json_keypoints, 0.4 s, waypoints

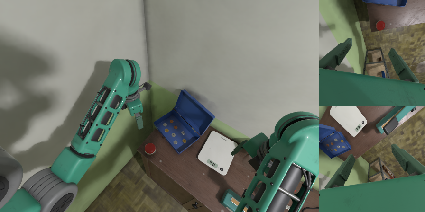R 548 47 386, 0 0 -100, 0 -100 0, 104. L 304 426 345, 0 0 -100, 0 -100 0, 104. Base. Camera 234 64 912, 27 52 -81, 89 -46 0
{"right": {"points": [548.1, 47.3, 505.6, 548.2, 109.4, 385.7, 548.2, -14.6, 385.5]}, "left": {"points": [303.9, 425.8, 464.8, 304.0, 363.9, 344.8, 304.0, 487.9, 344.8]}, "base": [0.0, 0.0, 0.000]}

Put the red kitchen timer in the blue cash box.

{"right": {"points": [548.0, 47.2, 458.3, 548.0, 109.3, 338.3, 548.0, -14.7, 338.2]}, "left": {"points": [303.8, 425.8, 418.3, 303.8, 363.8, 298.3, 303.8, 487.8, 298.3]}, "base": [0.0, 0.1, 0.000]}
